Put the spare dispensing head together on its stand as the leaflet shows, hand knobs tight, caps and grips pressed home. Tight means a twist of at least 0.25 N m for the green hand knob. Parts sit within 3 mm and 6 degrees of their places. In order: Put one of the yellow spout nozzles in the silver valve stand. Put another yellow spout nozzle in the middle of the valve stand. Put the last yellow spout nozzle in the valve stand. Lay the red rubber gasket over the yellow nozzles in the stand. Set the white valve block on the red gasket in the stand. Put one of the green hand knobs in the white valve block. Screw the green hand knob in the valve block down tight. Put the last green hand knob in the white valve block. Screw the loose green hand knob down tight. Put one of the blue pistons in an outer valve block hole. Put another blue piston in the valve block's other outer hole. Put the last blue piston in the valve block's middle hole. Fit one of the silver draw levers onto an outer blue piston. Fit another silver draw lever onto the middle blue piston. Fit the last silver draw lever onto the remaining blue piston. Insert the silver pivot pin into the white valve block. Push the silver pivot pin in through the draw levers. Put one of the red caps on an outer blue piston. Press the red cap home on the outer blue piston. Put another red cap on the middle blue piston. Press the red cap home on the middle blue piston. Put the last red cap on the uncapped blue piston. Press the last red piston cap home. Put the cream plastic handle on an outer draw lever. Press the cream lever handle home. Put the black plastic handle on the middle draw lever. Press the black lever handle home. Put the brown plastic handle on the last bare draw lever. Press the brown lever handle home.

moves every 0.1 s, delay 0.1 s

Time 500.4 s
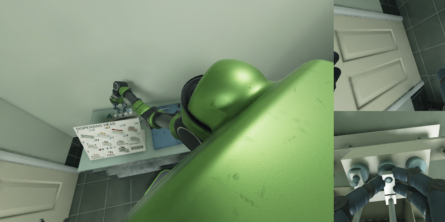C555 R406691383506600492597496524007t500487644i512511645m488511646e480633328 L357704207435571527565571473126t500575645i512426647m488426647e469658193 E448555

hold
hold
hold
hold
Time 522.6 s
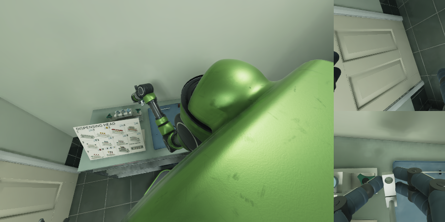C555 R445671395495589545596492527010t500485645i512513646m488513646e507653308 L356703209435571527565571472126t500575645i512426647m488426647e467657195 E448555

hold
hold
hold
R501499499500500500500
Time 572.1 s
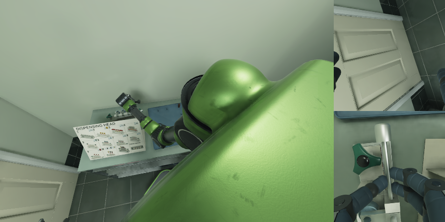C555 R430695381510599497526495403001t500491645i512508647m488509647e494650308 L357704207435571527565571473126t500575645i512426647m488426647e468658193 E448555

Rt500496500i500503499m500504499
Rt500492500i500508500m500508500
R502500499t500488500i500512500m500512500
hold
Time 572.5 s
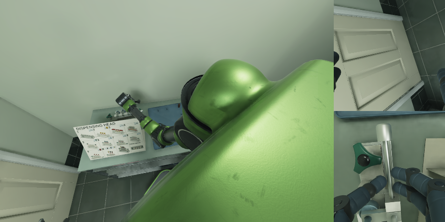C555 R430695381510599497526495403012t500485645i512514646m488514646e494650309 L357704207435571527565571473126t500575645i512426647m488426647e468659194 E448555

hold
R501499499
R502499499
R504500500
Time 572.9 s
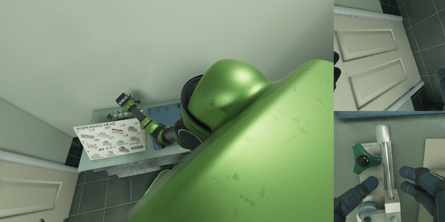C555 R431695381510599497526495403029t500477645i512522646m488522646e494650308 L357704207435571527565571473126t500575645i512426647m488426647e468659193 E448555

R508500501
R514500502500500501500
R519499504
R525499506499500502500
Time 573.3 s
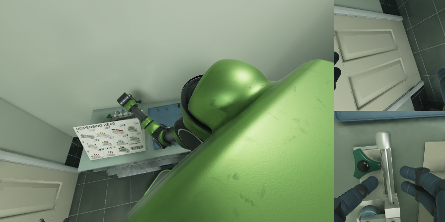C555 R434696382509600497526495403029t500476645i512522646m488523646e496651308 L357704207435571527565571473126t500575645i512426647m488426647e468659193 E448555

R529499507499500503500
R532498507
R533497507500500503500
R534497508
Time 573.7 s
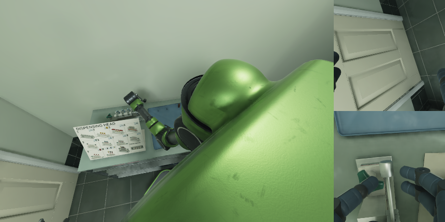C555 R443695384506600496526495404029t500476645i512522646m488523646e502653306 L357704207435571527565571473126t500575645i512426647m488426647e468659193 E448555

R531498508499500502500
R526499507499500502500
R519499506
R513499504
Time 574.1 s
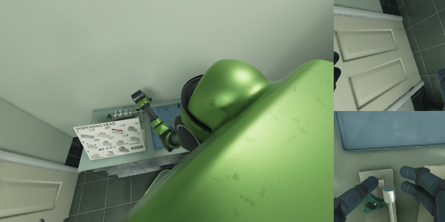C555 R453694389504600495525495403029t500476645i512522646m488523646e506653306 L356703210435571527565571472126t500575645i512426647m488426647e467657195 E448555

R508500502
R504500502
R501500503t500507500i500493500m500492500
R498499506t500501500i500500501m500499500
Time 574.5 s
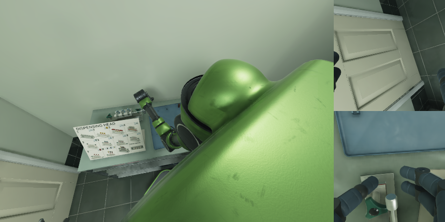C555 R454695388504600495526495404027t500478645i512521646m488522646e507655305 L357704207435571527565571473126t500575645i512426647m488426647e468659193 E448555

R498499507t500504499i500497499m500497499
R498499506t500504500i500496500m500495500
R499499504t500503500m500496500
Rt500503501m500496501
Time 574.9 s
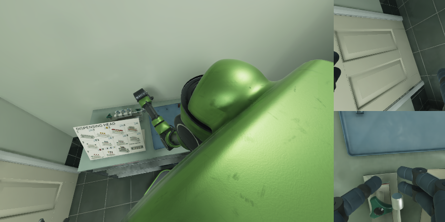C555 R453695390504600495526494404017t500483645i512517646m488516646e505654307 L357704207435571527565571473126t500575645i512426647m488426647e468659193 E448555

Rt500503500i500496500m500496500
Rt500504500i500496500
Rt500502500i500499500
Rt500504499i500497499m500496499
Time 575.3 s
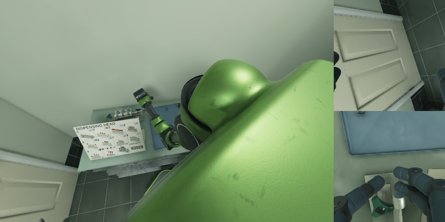C555 R453695390504600495526495404009t500486645i512513646m488512646e505654307 L357704207435571527565571473126t500575645i512426647m488426647e468659193 E448555

Rt500501500i500499500m500499500
Rt500503499i500497499m500497499
Rt500499500i500501500m500500501
Rt500503499i500498499m500497499
Rt500499500i500501500m500501500
R501500499t500503499i500498500m500498499
R500501499t500504499i500497500m500497499
R499502499t500504499i500497499m500497499
